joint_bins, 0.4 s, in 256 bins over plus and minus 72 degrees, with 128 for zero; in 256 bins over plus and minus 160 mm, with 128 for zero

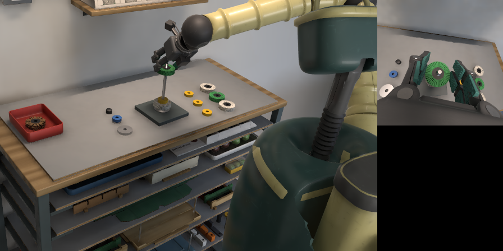R joints 136 23 71 118 -99 -73 96, 676 64 191, 71 0 -71, 0 -100 0, 55. Torso joints 455. Camera -475 659 756, 73 -45 -52, -46 -88 12

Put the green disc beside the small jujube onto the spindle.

125 127 125 131 122 130 134 108 128
